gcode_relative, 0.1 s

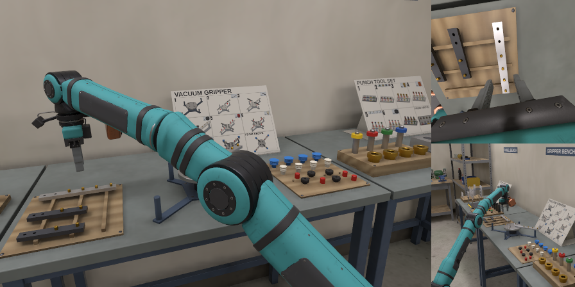R 867 566 104, 0 -1 -100, 100 3 0, 44. Camera -25 487 412, 89 -35 -30, -37 -93 -2

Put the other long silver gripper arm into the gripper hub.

G91 G1 X0.5 Y4.9 Z-11.4 A0.1 B-0.1 C-1.3 S44.4
